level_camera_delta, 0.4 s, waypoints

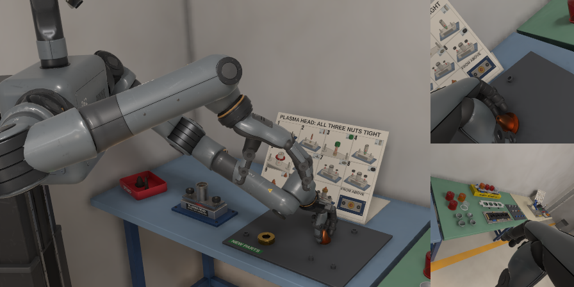R 79 414 895, 0 100 0, 100 0 -10, 96, tips 17 -13 122, 29 106 123, 6 107 125, -18 107 121. L 268 827 1372, 0 100 0, -65 0 -76, 36, tips 17 -20 124, 26 -72 125, 6 -72 125, -13 -40 67. Camera 853, -2 35 93, 100 7 0

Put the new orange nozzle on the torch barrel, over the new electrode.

R500500500 L500500500500500500484t500492500i499509500m500509500r500500500
